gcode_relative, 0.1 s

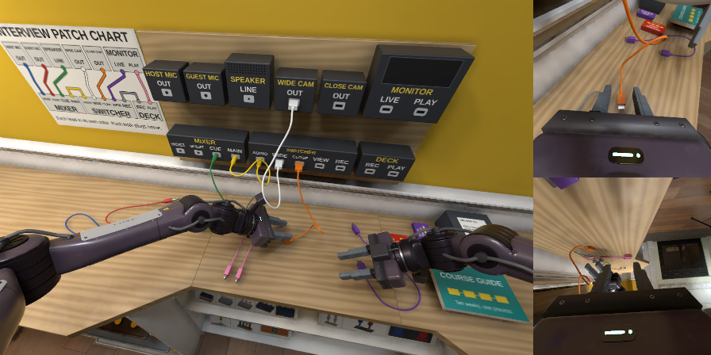R 384 -206 108, 15 80 -58, -98 19 1, 40. L 518 -75 67, 17 -80 -58, -98 -21 0, 38. Base. Head -2 44. Camera 138 -5 657, 72 -3 -70, -4 -100 0

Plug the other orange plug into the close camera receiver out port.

T1 G91 G1 X-0.4 Y0.6 Z-0.7
T2 G91 G1 X2.2 Y-11.8 Z-2.8 A0.0 B-0.1 C-0.1 S41.2
